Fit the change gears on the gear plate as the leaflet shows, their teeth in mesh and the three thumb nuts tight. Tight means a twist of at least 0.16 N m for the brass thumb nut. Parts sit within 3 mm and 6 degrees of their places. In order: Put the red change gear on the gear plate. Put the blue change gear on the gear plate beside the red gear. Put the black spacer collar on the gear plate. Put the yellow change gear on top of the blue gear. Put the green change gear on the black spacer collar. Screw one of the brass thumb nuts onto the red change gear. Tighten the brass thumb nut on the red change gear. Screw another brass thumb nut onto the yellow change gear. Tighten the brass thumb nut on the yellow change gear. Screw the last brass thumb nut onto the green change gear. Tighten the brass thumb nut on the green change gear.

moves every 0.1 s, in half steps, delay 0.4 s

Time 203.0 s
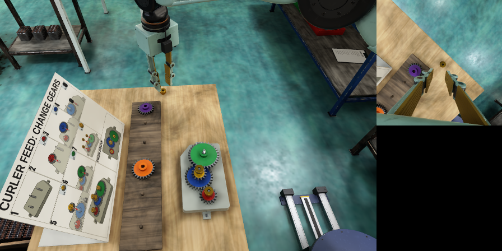C551 R475657435500600499579501561042e569541369

R503498467 B500483500
R503498467 B500484500
R503500467 B500484500
R503500467 B500484500
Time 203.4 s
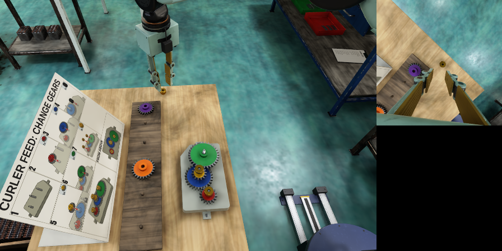C551 R475657435500600499579501561042e568535372

R502498468 B500484500
R502500471 B500485500
R501500473 B500486500
R503498474 B500487500
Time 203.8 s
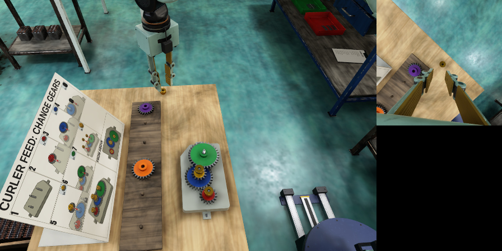C551 R475657435500600499579501561042e568529375

R503500474 B500488500
R503500477 B500489500
R502500478 B500489500
R499500482 B500490500
